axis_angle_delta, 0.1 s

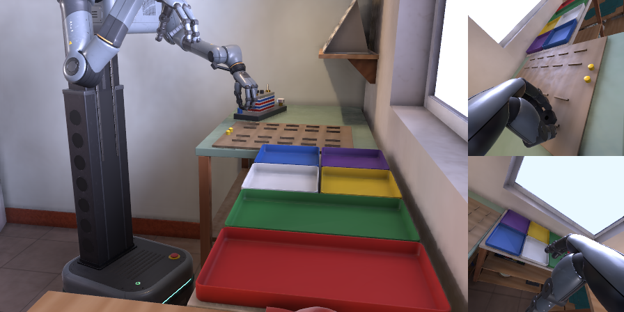R 453 -247 1161, 0 0 -100, 100 0 0, 96, tips 17 -13 122, 29 106 123, 6 107 125, -18 107 121. L 378 303 885, 0 -1 -100, -93 37 0, 24, tips 17 -26 123, 25 -67 125, 6 -66 124, -14 -43 56. Base. Camera 1195 -1297 1198, -46 85 -28, 88 47 0

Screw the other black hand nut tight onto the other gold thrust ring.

right position: 0.0 0.0 0.0
left position: 0.5 2.1 0.6; rotation: 0.05 -0.01 1.00 9.5; gripper: 0.9; thumb: 0.3 -2.5 -0.7; index: -0.1 1.5 -0.4; middle: 0.0 1.0 -0.3; ring: 0.0 0.0 0.0
base: 0.0 0.0 0.0
